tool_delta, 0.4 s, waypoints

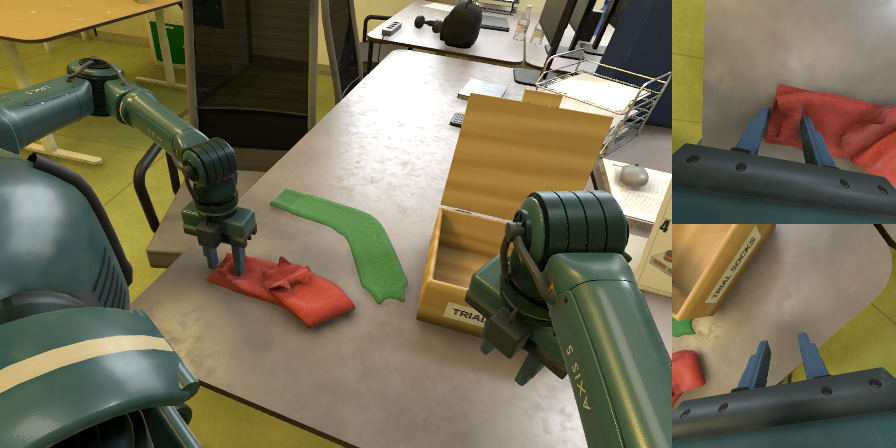R 223 384 262, 16 98 12, 60 0 -80, 36. L -160 516 520, 2 100 0, 96 -2 -28, 42. Base. Camera 532, 5 62 78, 100 -7 0

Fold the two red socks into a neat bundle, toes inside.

R500500500 L500511503502500500466 B500500500
